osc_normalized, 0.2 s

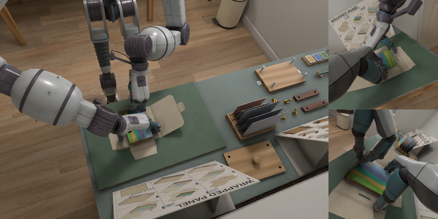R 627 -42 31, 1 3 -100, -6 100 3, 119, tips 22 -13 151, 30 130 153, 6 131 154. L 516 -27 68, -2 -16 -99, -100 -5 3, 0, tips 23 -49 153, 34 -65 155, 7 -66 153. Base. Camera 1029 -133 940, -46 22 -86, 30 95 8

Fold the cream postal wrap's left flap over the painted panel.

[0.000, 0.000, 0.000, 0.000, 0.000, 0.000, -0.81, 0.000, 0.000, 0.000, 0.000, 0.000, 0.000, 0.000, 0.000, 0.000, 0.000, 0.000, 0.000, 0.000, 0.000, 0.000, 1.00, 0.000, 0.000, 0.000, 0.005, 0.009, -0.007, 0.000, 0.000, 0.000, 0.000, 0.000, 0.000]
